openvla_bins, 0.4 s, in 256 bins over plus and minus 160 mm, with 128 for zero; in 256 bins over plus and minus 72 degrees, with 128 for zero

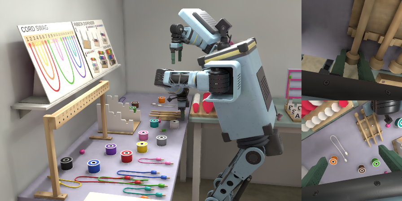R 175 -268 1978, 2 96 29, -44 26 -86, 110. L 212 115 1926, 7 96 28, 19 -29 94, 24. Base. Camera 685, -2 -96 -29

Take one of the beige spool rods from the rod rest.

128 128 128 128 128 128 255 127 103 120 128 128 128 1 128 128 128
